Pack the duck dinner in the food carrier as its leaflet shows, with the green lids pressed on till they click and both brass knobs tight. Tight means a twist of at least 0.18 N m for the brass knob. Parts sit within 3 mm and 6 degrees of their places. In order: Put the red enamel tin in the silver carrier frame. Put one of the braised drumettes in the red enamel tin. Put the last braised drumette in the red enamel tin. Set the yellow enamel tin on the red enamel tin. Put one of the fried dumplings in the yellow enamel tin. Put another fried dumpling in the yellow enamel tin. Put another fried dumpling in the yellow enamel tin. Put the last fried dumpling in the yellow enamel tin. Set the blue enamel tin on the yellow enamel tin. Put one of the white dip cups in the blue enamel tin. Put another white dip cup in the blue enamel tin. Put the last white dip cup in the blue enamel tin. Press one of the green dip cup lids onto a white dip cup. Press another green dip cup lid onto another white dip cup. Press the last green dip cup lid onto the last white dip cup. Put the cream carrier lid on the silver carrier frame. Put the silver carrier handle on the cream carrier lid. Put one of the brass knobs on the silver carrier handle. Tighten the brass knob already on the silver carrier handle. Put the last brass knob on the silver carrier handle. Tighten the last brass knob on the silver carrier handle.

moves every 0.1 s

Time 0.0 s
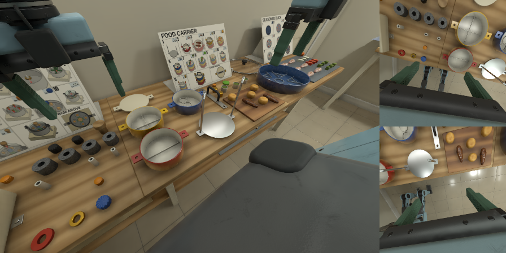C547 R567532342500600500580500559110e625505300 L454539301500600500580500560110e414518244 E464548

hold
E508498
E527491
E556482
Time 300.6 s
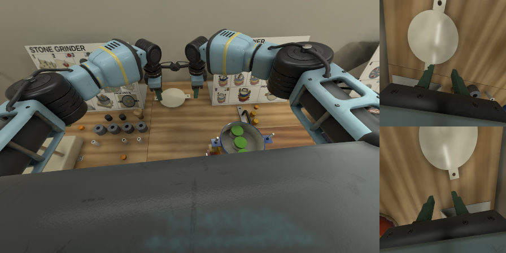C560 R509620367500600501491499600042e563547315 L465620364500600500510500400043e425555299 E494560

B507506501
B507506500
B507506500
B507505500
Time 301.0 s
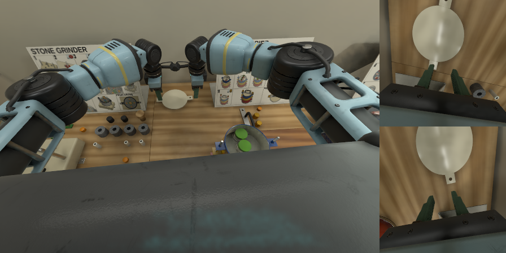C560 R509620367500600501491499600042e563547315 L465620364500600500510500400043e425555299 E494560

B506505500
B505504500
B504504500
B504503500
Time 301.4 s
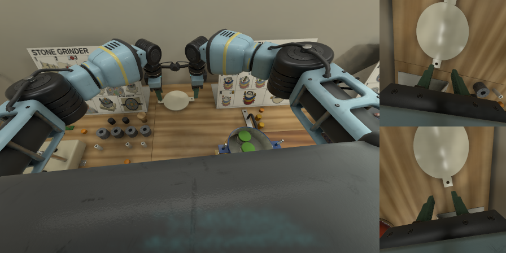C560 R509620367500600501491499600042e563547314 L465620364500600500510500400043e425555299 E494560

B504503500
hold
B502502500
hold
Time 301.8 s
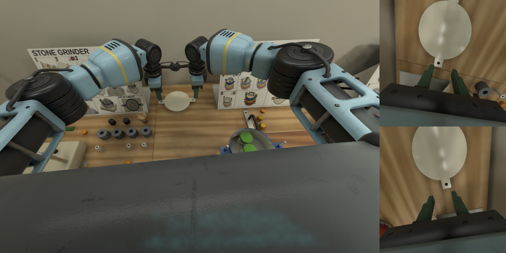C560 R509620367500600501491499600042e563547314 L465620364500600500510500400043e425555298 E494560

hold
hold
hold
hold
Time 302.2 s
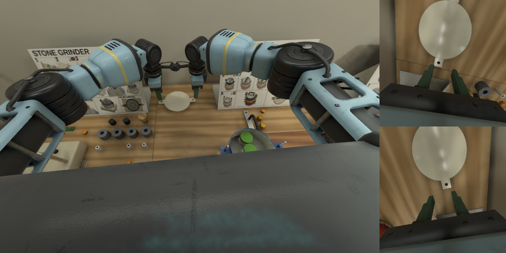C560 R509620367500600501491499600042e563547315 L465620364500600500510500400043e425555299 E494560

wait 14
R500501500 L500501500
R499503501 L499503501
R498505502 L499504501
R498506502 L499505502
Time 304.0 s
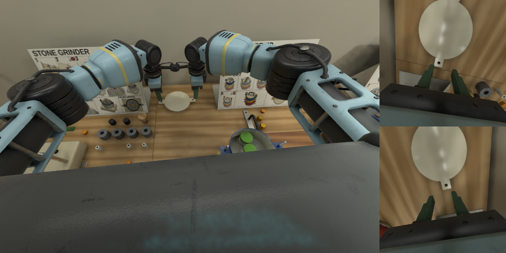C560 R509620368500600501491499600042e562548314 L465621364500600500510500400043e426555299 E494560

R499506502 L498505502
R499506502 L498505502
R499505503 L498505502
R499505502 L499506501
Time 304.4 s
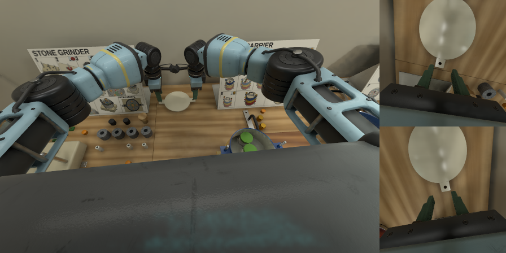C560 R508623369500600500491499600042e560550314 L464623365500600500510500400043e427556299 E494560

R499505502 L499506501
R498505502 L499505502
R498505502 L499505502
R498505502 L498505502
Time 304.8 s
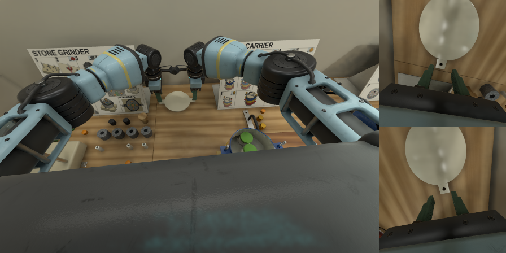C560 R508625370500600501491499600042e558552314 L464625366500600500510500400043e428557299 E494560

R499505502 L498505502
R499505502 L499505502
R499506501 L499505501
R499506501 L499505501
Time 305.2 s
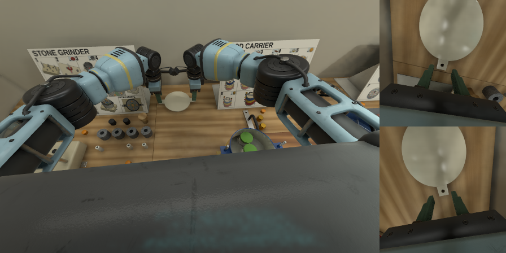C560 R507628370500600501491499600042e556553313 L463627366500600500510500400043e429559298 E494560

R499505501 L500506501
R499505501 L500506501
R499505500 L500506501
R500506500 L499505501
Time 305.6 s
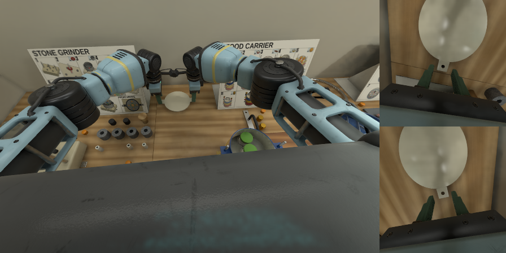C560 R507630371500600500491499600042e554555313 L463630367500600500510500400043e431560298 E494560

R500506501 L499505500
R500506501499500500500 L499505500
R500506500 L500506501
R500506500 L500505501
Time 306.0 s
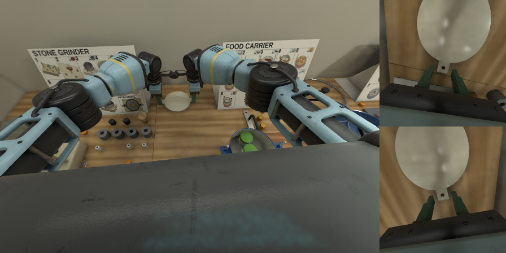C560 R507633371500600500491500600042e552557312 L463632367500600500510500400043e432561298 E494560

R501506500 L500505500
R500505500 L501506500
R500505500 L501506499
L501504500
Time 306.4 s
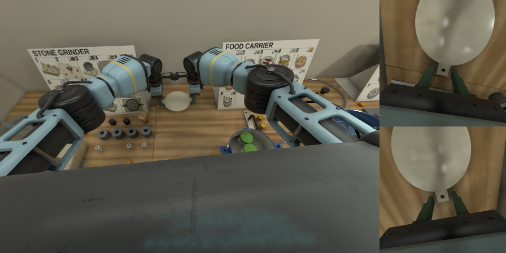C560 R507635371500600500491500600042e551558311 L463635367500600500510500400043e433562298 E494560

hold
L500500500
hold
hold
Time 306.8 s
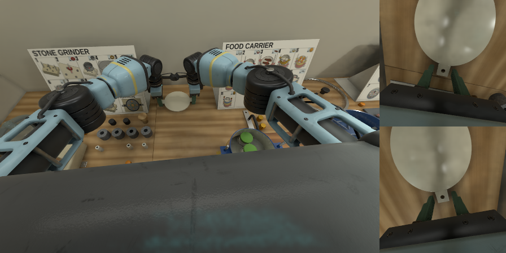C560 R507635371500600500491500600042e551558311 L463635367500600500510500400043e433562298 E494560

hold
R500502501 L500501500
R500503501 L500502500
R499503500 L500504500
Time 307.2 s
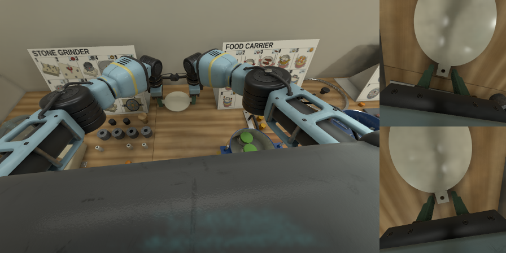C560 R507636371500600500491500600042e550559311 L463636367500600500510500400043e433563298 E494560

R500502500 L500503500
hold
hold
hold
R500500500500500500460 L499500500500500500460
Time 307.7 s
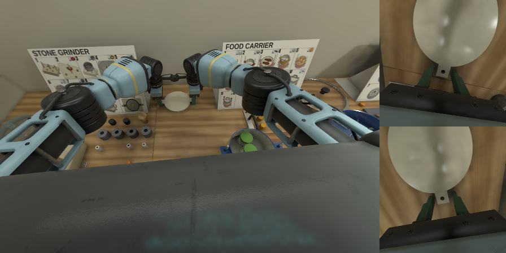C560 R507636371500600500491500600042e550559311 L463636367500600500510500400043e434563298 E494560

R500500500500500500460 L499500500500500500460
R500500500500500500461 L500500500500500500460
L500500500500500500490
L500500500500500500490
L500500500500500500490
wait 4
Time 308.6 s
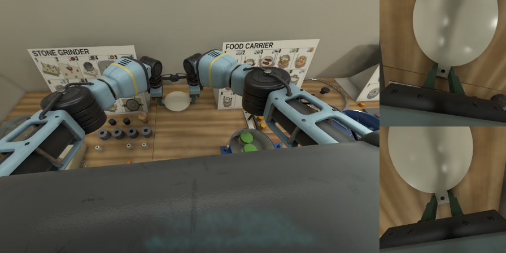C560 R507636371500600500491500600028e550559311 L463636367500600500510500400028e433563298 E494560

R500494500 L501495499
R500487500 L501489498
R500479498 L501480497
R500474495e517480506 L501475495
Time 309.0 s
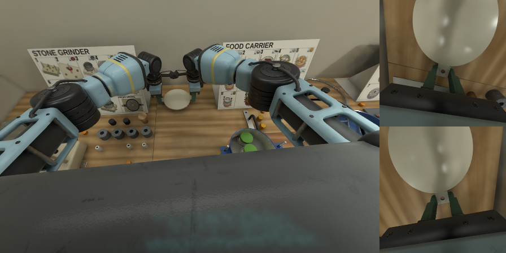C560 R507630370500600500491500600028e553556312 L463630366500600500510500400028e430561298 E494560

R500471491 L502472492
R500472486 L502472488e480484500
R500473482 L502473484
R500471481 L502471482
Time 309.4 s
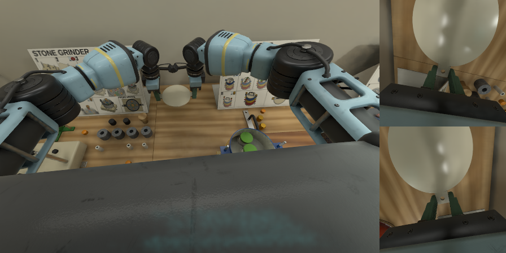C560 R508618364500600500491500600028e563547314 L463618360499600500509501400028e421555298 E494560

R501471481 L504471481
R502470482 L505472481
R502470482 L504471482
R501470482e515479499 L503471482
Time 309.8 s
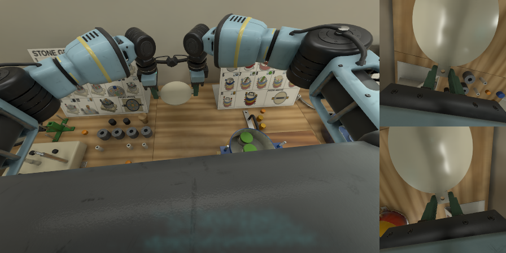C560 R509605357500600500491500600028e572540315 L465606353499600500510501400028e413550296 E494560

R502474480 L503473479e486485496
R502477478 L504475476
R502480476 L504478474
R503483473 L504482473
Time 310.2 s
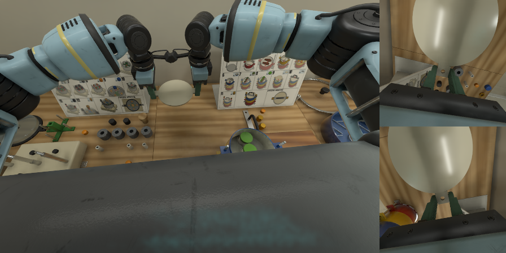C560 R510596347500600500490500600028e578532314 L466596342499600501510501401028e407544294 E494560

R502484472 L504484471
R502485471 L504484470
R502485471 L504485470
R502485471e510487496 L503486470
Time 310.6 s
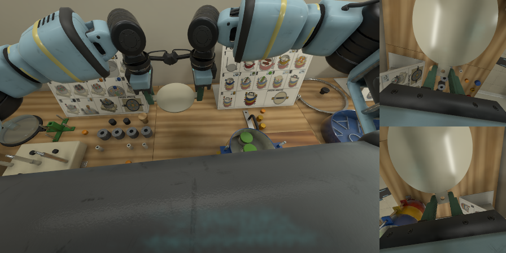C560 R511589334500600500491500600028e584528312 L467589330499600501510501401028e402542291 E494560

R502484471 L503486471e490491495
R502483470 L502485471
R502484472 L502485472
R502487476 L502487475
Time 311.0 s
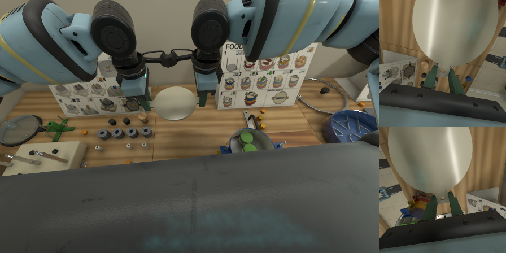C560 R512583322500600500491500600028e588523310 L468583317500600501510501401028e397539289 E494560

R503489481 L502490481
R503492487 L502493487
R501496493 L500497493
L499499498
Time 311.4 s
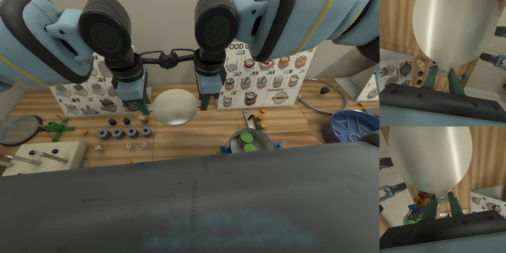C560 R513580317500600500491500600028e590521309 L469580312500600500510500400028e396537288 E494560

L499500500
hold
R501500500
B498497500
B496493500
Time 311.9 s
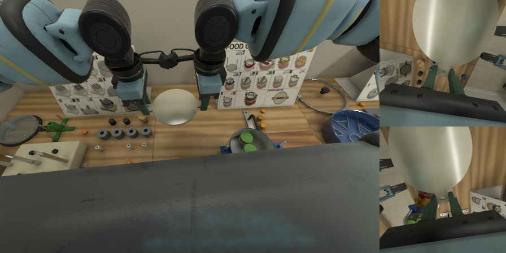C560 R513580317500600500491500600028e590521309 L469580312500600500510500400028e397537288 E494560

B492488499
B489483499
B486478499
B484474499
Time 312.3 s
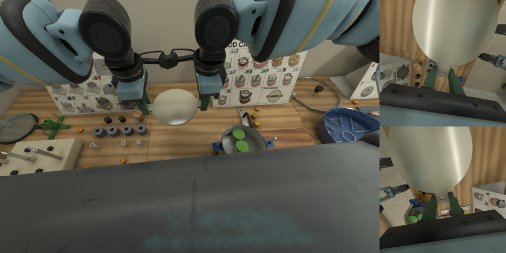C560 R513580317500600500491500600028e590521309 L469580312500600500510500400028e397537288 E494560

B482471499
B480468498
B478465498
B477464498
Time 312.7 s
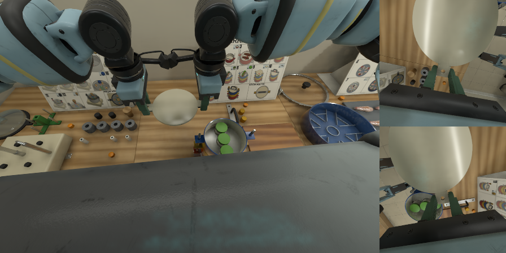C560 R513580317500600500491500600028e592521308 L469580312500600500510500400028e399537287 E494560

B477463499
B477463499
B478464498
B478465498
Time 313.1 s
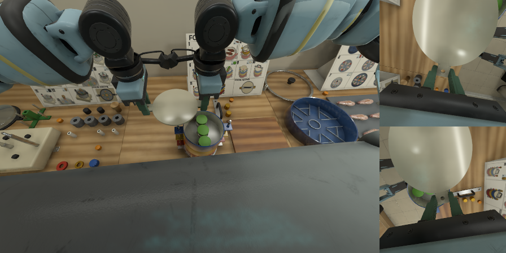C560 R513580317500600500491500600028e590521309 L469580312500600500510500400028e396537288 E494560

B479467498
B481470499
B483473499
B486477499
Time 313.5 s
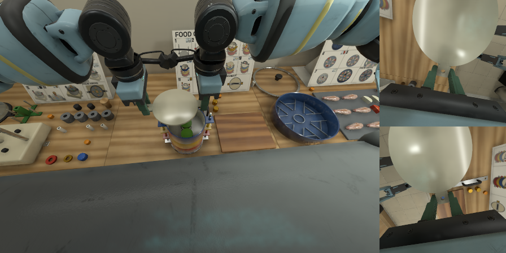C560 R513580317499600500491500600028e590521310 L469580312500600500510500400028e396537288 E494560

B488481499
B491486499
B494491499
B497496500
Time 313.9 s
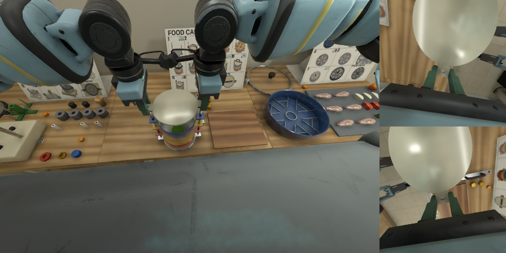C560 R513580317499600500491500600028e590521310 L469580312500600500510500400028e396537289 E494560

hold
hold
hold
hold
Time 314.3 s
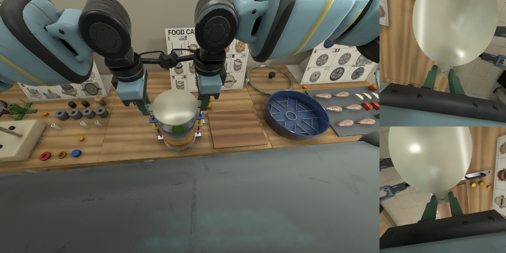C560 R513580317500600500491500600028e590521309 L469580312500600500510500400028e397537288 E494560

L501500500500500500500
R500501501 L500502501
R499504502 L498504501
R499505502 L498505502
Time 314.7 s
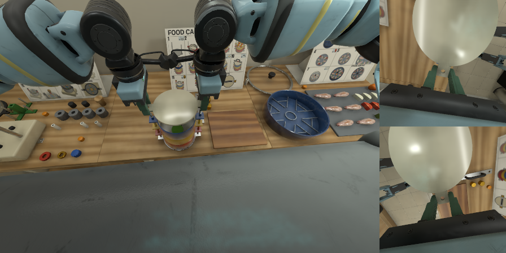C560 R513581317500600500491500600028e590521310 L469581313500600500510500400028e396538288 E494560

R500505502 L499505502
R500505502 L500505502
R500505502 L500505502
R499505501 L500505502
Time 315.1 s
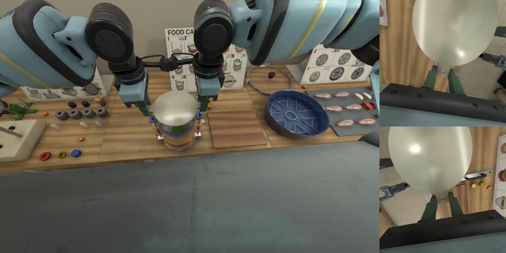C560 R513583318500600500491500600028e590523310 L469583314500600500510500400028e396539288 E494560

R499506501 L500505501
R500506500 L500505501
R500506500 L501505500
R500505501 L501505500
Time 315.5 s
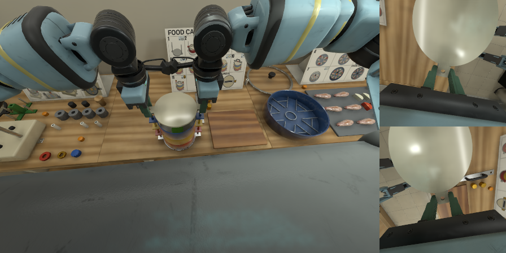C560 R513585318499600500491500600028e589524310 L469586314500600500510500400028e396540288 E494560

R500505501 L500505500
R500505500 L500504500
hold
hold
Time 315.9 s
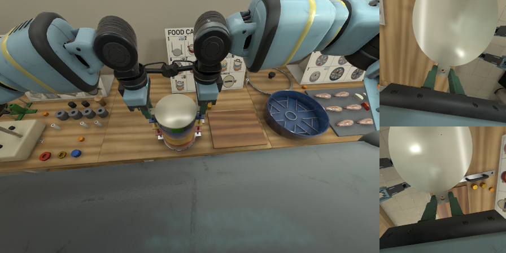C560 R513587318499600500491500600028e589525310 L469588314500600500510500400028e396541288 E494560

hold
R500501500 L500500499
R499501500 L500501499
R499502500 L499502500
R499503499 L499503500
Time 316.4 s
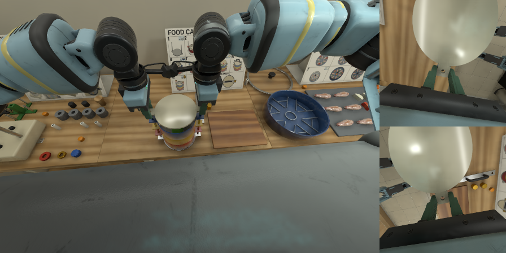C560 R513588318500600500491500600028e589525311 L468588314500600500510500400028e396542288 E494560

R499504499 L499504500
R500503500 L500503499
R500503500 L500503499
R500503499 L500504499
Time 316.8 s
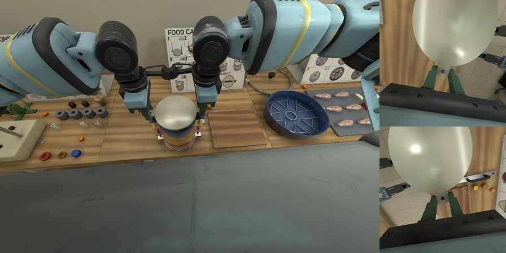C560 R513589318500600500491500600028e589526311 L468590314500600500510500400028e396542288 E494560

R500504499 L500504500
R500504500 L500505500
R500505500 L500505500
R500505500 L500505500
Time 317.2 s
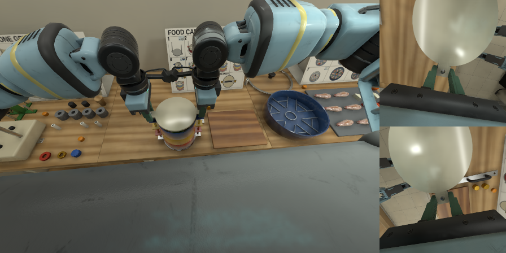C560 R513591318500600500491500600028e589527311 L468591314500600500510500400028e396544288 E494560

R500504500 L500503500
hold
hold
hold
R500501500 L501501500
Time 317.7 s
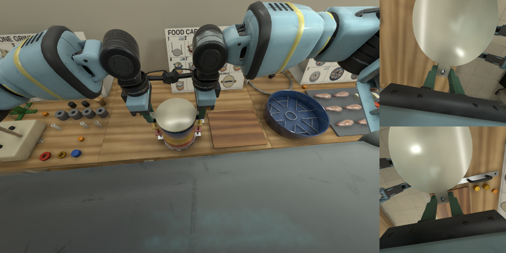C560 R512592318500600500491500600028e589528311 L468593314500600500510500400028e396544288 E494560

R501502500 L501502501
R501503500 L500503501
R500504500 L500503501
R500504500 L500503500
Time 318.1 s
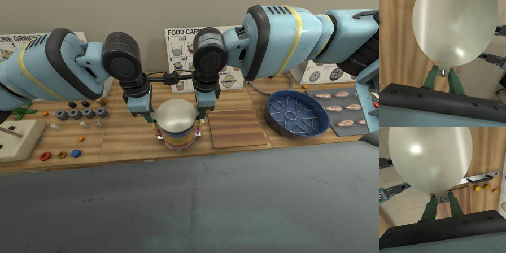C560 R513594318499600500491500600028e589529311 L468594314500600500509500400028e396545288 E494560

R500504500 L500503500
R500503499 L500502500
R500503499 L500502500
L501502500
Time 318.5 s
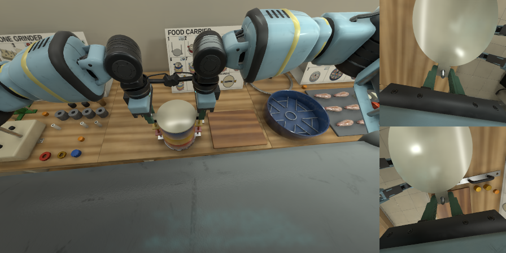C560 R513595318499600500491500600028e589530311 L468595314500600500509500400028e396545288 E494560

R500502500 L501502500
R500502500
R500502500 L500501500
R500502500
